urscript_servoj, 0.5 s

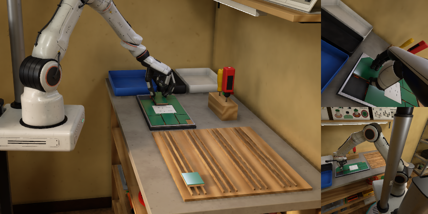R joints -57 33 99 -66 40 83, 492 512 51, 1 0 -100, 99 13 1, 33, tips 19 40 176, 34 92 178, 10 97 178, -15 61 80, -31 59 72. Torso joints 554. Base. Camera 444 -1566 726, 3 94 -34, 100 -2 3
servoj([-1.0033, 0.5828, 1.7234, -1.1442, 0.6993, 1.4456])
rq_move(193)
set_thumb([0.019, 0.040, 0.176])
set_index([0.034, 0.092, 0.178])
set_middle([0.010, 0.097, 0.178])
set_ring([-0.015, 0.061, 0.080])
set_little([-0.031, 0.059, 0.072])
set_torso([0.554])
set_base([0.000, 0.000, 0.0000])

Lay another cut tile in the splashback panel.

servoj([-1.0014, 0.5908, 1.7218, -1.1513, 0.6938, 1.4553])
rq_move(220)
set_thumb([0.023, 0.060, 0.171])
set_index([0.033, 0.083, 0.175])
set_middle([0.009, 0.088, 0.175])
set_ring([-0.015, 0.061, 0.079])
set_base([0.000, 0.000, -0.0001])
